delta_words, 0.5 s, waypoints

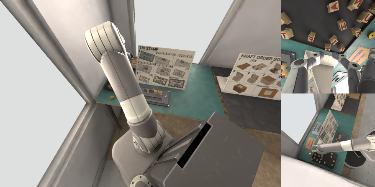R -89 606 701, 25 96 10, -13 -7 99, 23, tips 0 -24 176, 30 124 157, 0 22 178, -30 123 159. Base. Head -42 54. Camera 678, 0 81 59, 100 0 0

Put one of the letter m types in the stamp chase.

R left 1 down 12 near 1 tipleft 7 open 5t500497500i500500500m500503500r500502498 B500500500
